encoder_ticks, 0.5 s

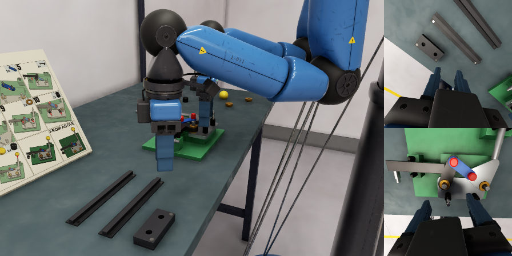R joints -46 1 105 0 -106 30, 333 43 90, 0 0 -100, 27 -96 0, 76. L joints 35 -15 125 0 -110 -1, 287 361 115, 0 0 -100, 57 -82 0, 32. Torso joints 819. Base. Camera 36 795 379, 38 -85 -37, -91 -42 3
1530,2063,3239,2050,844,2388,76,2448,1876,3475,2049,797,2042,32,819,0,0,2048

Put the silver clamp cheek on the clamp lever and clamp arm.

1603,2100,3254,2052,794,2251,76,2447,1876,3475,2049,796,2043,32,819,0,0,2048
